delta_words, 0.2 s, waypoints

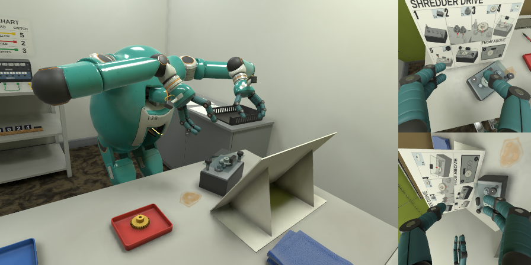R 39 253 748, 68 72 -16, -57 66 49, 69, tips 0 -44 145, 12 42 147, -12 43 147. L 232 252 910, 30 72 -63, -90 0 -43, 69, tips 0 44 145, 12 -42 147, -12 -43 146. Base. Camera 519, 3 35 93, 100 -9 0

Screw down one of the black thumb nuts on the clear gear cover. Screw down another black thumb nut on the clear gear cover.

done
